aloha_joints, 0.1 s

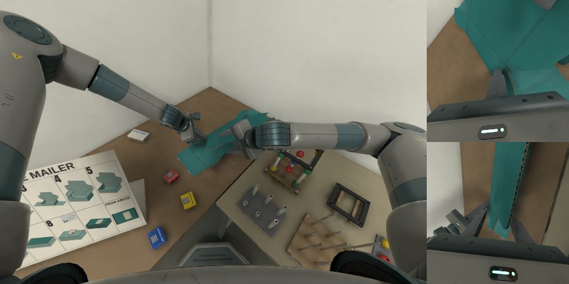R joints 68 44 -84 137 -142 72 -32, 540 -69 129, 53 41 -74, -59 -45 -67, 67. L joints 106 19 -142 104 -132 16 -143, 651 29 44, 33 -45 -83, -94 -19 -27, 0. Torso joints 755. Base. Head -2 50. Camera 132 -3 626, 64 -2 -77, -4 -100 0
[1.849, 0.327, -2.471, 1.818, -2.298, 0.274, -2.503, 0.00, 1.189, 0.762, -1.457, 2.399, -2.484, 1.248, -0.550, 0.52, 0.755, 0.000, 0.000, 0.000, -0.036, 0.872]

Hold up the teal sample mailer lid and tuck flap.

[1.838, 0.319, -2.474, 1.810, -2.294, 0.269, -2.503, 0.00, 1.221, 0.886, -1.464, 2.295, -2.396, 1.061, -0.692, 0.52, 0.755, 0.000, 0.000, 0.000, -0.035, 0.871]
